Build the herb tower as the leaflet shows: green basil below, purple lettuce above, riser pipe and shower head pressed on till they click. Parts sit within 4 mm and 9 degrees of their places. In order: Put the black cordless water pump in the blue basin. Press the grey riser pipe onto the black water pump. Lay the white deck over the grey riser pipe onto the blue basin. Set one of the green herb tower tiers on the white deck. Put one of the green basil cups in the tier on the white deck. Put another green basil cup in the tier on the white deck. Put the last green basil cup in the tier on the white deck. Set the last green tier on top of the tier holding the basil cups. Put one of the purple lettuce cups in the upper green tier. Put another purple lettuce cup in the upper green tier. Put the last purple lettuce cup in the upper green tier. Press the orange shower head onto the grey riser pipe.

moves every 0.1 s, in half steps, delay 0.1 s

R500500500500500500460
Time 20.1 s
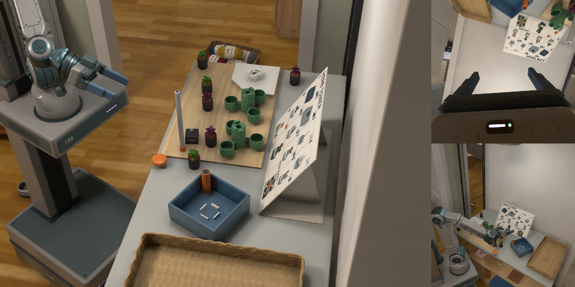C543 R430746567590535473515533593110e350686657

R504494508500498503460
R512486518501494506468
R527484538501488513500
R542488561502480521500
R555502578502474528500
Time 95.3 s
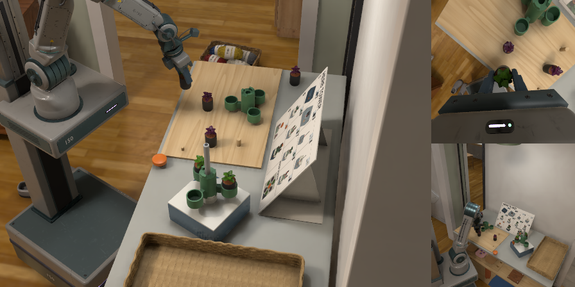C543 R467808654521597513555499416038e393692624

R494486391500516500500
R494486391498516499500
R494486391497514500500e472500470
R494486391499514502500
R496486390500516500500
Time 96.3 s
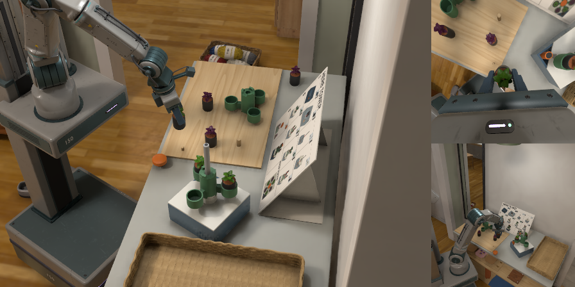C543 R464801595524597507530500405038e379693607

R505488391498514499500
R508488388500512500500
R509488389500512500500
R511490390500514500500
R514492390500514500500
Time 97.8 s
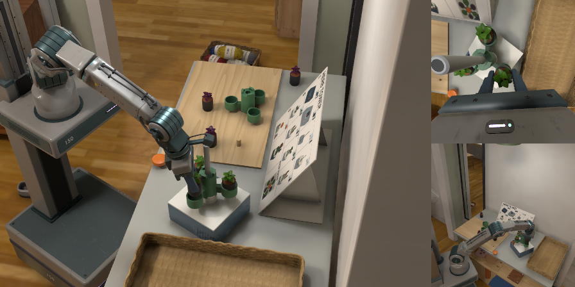C543 R476802529524597500503500400038e392717576

hold
R497504500
R497512500
R497518500
R498520499
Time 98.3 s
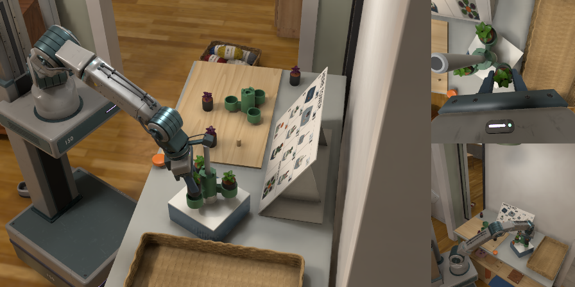C543 R476803529524597500503500400038e392717576

R498522499
R500526500
R500526500e501512488
R500526500e501512488
R500520500e500508493
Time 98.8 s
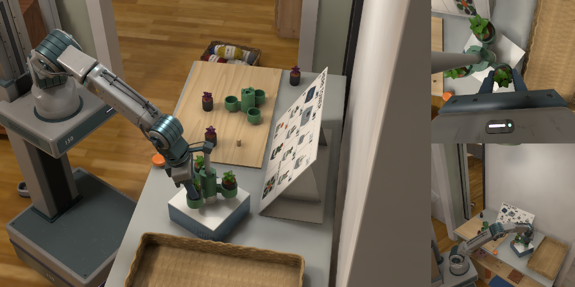C543 R476810529524597500504500400038e393720574

hold
hold
R500502500
R500502500500500500514
R500502500500500500512
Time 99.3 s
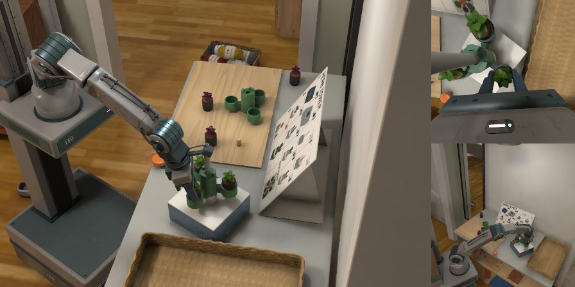C543 R475812529524597500503500400038e393721573

hold
hold
R500496500
R496484499
R490468500
R483448503
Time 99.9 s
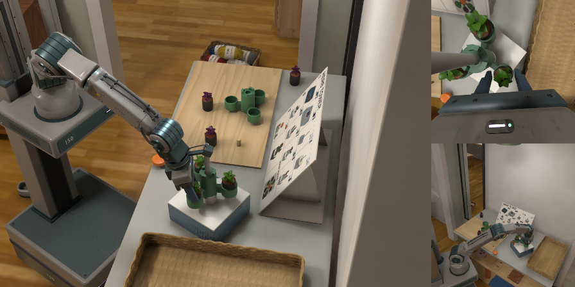C543 R475811529524597500503500400050e392720574

R481438509500500500522
R480442528
R480454552
R494468579500502500500
R510480600500506500500
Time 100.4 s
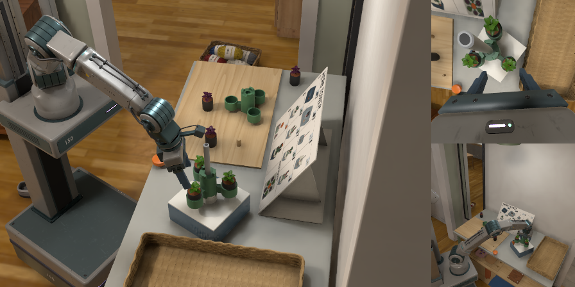C543 R470797535525597500503499400072e386710581

R522494611498508499500
R528502610500510497500
R532506608502510497500
R533510606502510497500
R535512607500512497500
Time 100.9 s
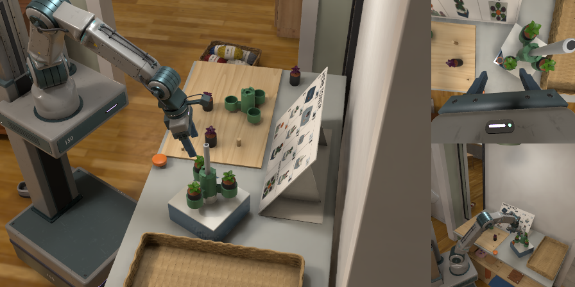C543 R476795563527596498495499400072e388700596

R536512606500512497500
R537514604500512497500
R535518603501512496500
R537518604501512496500
R539516605500512497500e535502541
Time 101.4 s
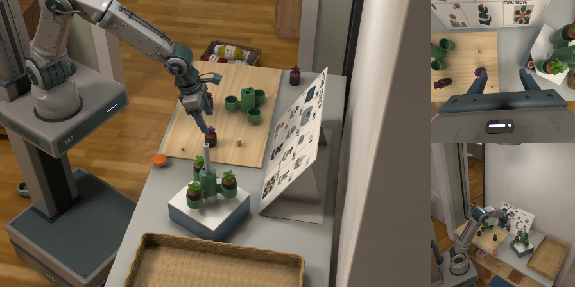C543 R486799591529595494484498401072e395696610

R539518605500512497500e538504544
R538520602501512496500
R537520604501512496500
R537520604500512497500
R538520602500510497500
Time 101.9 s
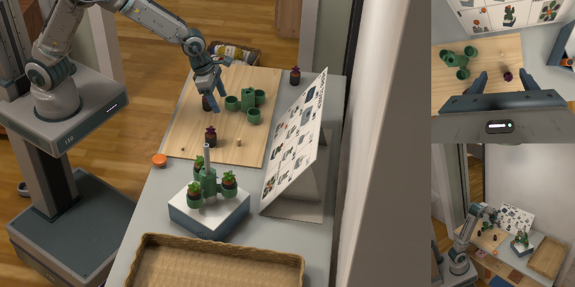C543 R497804618531594489473498404072e406698623

R536522601500510497500
R536524601500510497500
R538526600500510497500
R541530592500510497500
R540532579500508497500
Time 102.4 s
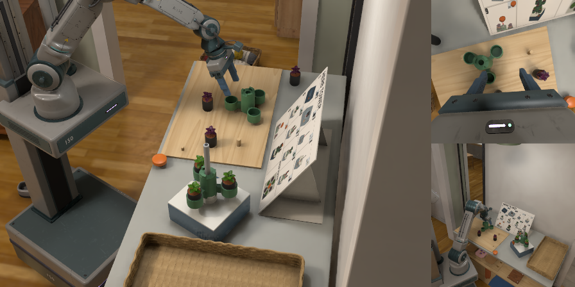C543 R507810646533593485463498407072e417704639

R534530556
R525524530
R514512512
hold
hold
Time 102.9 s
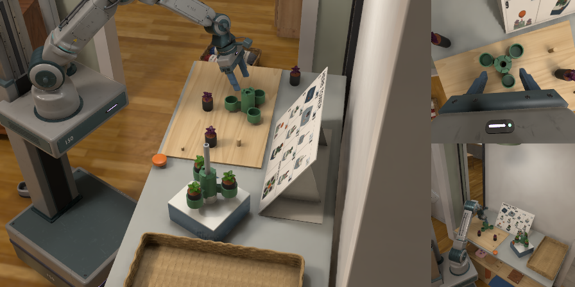C543 R515817659533593483460498408072e426712648

hold
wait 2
R502510497
R506522495
R514538490
R520550489e531534497
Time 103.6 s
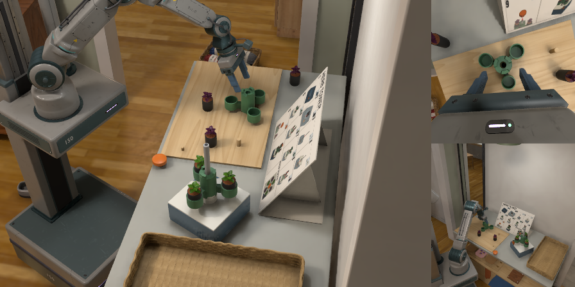C543 R516819658533593483460498408072e427713648

R520552489e531536497
R516546491500502500500e526532501
R512534494e520524502
R510524497e513516502
R504512498e506508502
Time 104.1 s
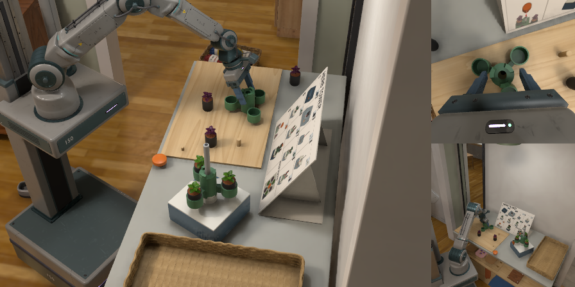C543 R520831656533593483460497409072e434721648

Re500502500
hold
R500500500500500500466
hold
hold
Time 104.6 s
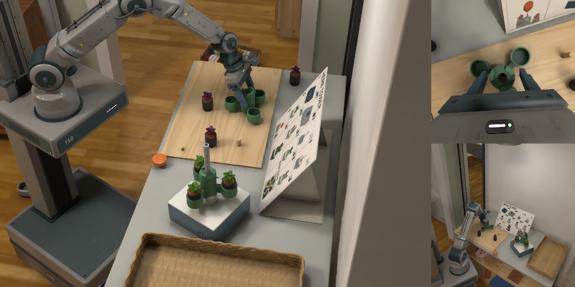C543 R521833656533593483460497409063e435722648

hold
R500498500
R500490500
R500478500
R498462499
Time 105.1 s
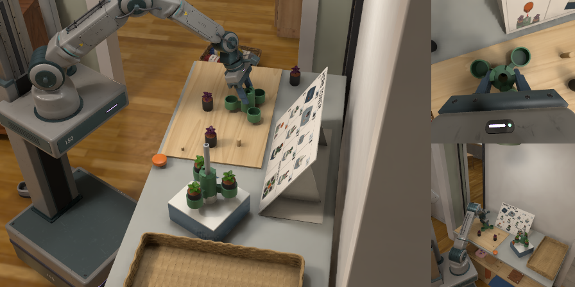C543 R521832656533593483460497409047e435722648

R498454499
R498460499
R500472500
R500484500
hold
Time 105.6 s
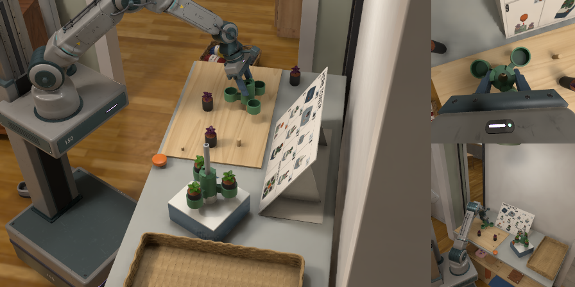C543 R521823656533593483460498409047e431717646

hold
hold
R497486490
R493470478
R485452455500498500500
R479442436
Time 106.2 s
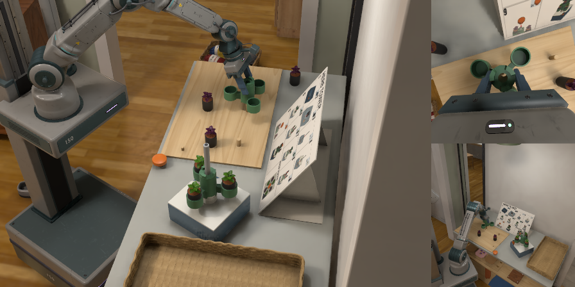C543 R520819654533593483459498409047e430715644

R474436418
R472438412
R471438409500498500500
R471438409
R471440409
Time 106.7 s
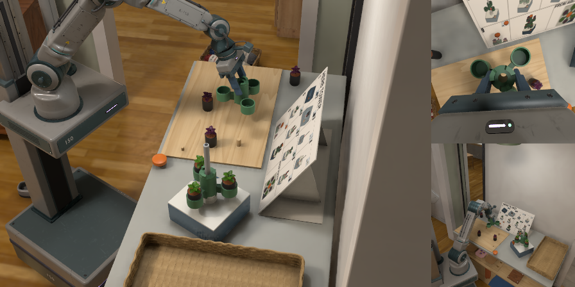C543 R513804633533593484461498408047e418704632

R471440409
R471440409498498499500
R471438406
R471440406
R472440407499498502500
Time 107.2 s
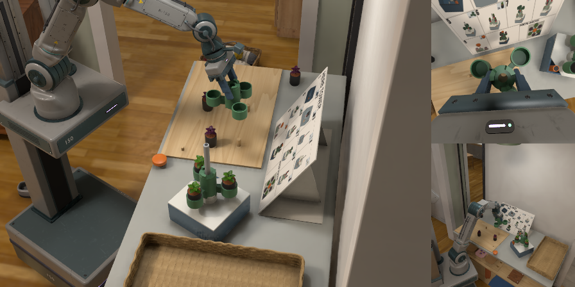C543 R505787608534593484462498407047e404697623

R472442407
R472442407
R472444404500500500500
R473446403
R474448401500498500500e482504463
